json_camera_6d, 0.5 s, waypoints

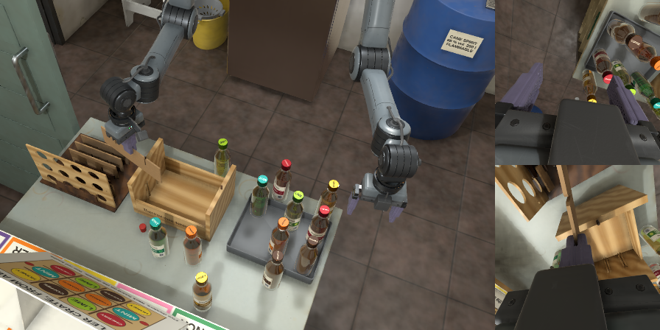R -331 -50 1302, -7 60 80, 61 -61 50, 3. L 309 116 1150, -6 60 80, -98 -18 6, 94. Base. Camera 2134, 6 -60 -80
{"right": {"position": [-0.331, -0.050, 1.302], "rotation": [-0.789, -0.523, 0.323, 0.611, -0.610, 0.505], "gripper": 0.003}, "left": {"position": [0.309, 0.116, 1.150], "rotation": [-0.177, 0.782, -0.598, -0.982, -0.178, 0.058], "gripper": 0.094}, "base": [0.000, 0.000, 0.000]}

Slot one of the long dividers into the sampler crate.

{"right": {"position": [-0.196, -0.006, 1.279], "rotation": [-0.718, -0.585, 0.376, 0.693, -0.550, 0.466], "gripper": 0.000}, "left": {"position": [0.309, 0.116, 1.150], "rotation": [-0.177, 0.782, -0.598, -0.982, -0.178, 0.058], "gripper": 0.094}, "base": [0.000, 0.000, 0.000]}
